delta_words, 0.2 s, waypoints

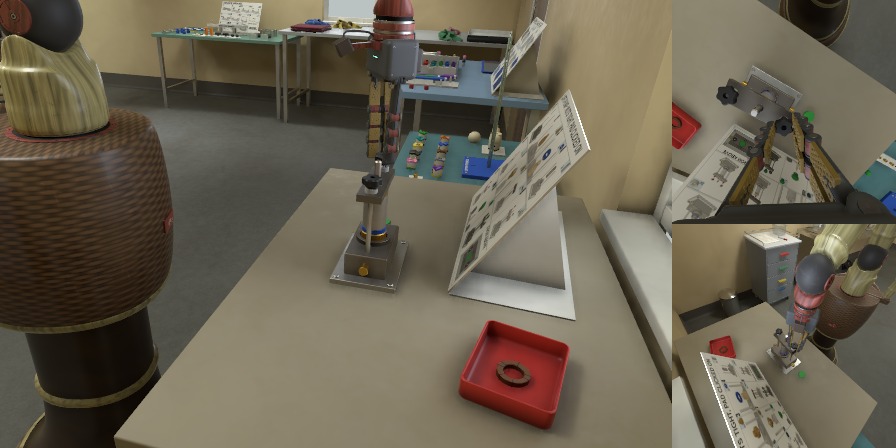R 90 266 827, 0 100 0, -30 0 95, 27. Base. Camera 1263, 1 44 90, 100 -3 0

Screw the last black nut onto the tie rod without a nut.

R left 1 down 3 cw 30 close 8 B500500500
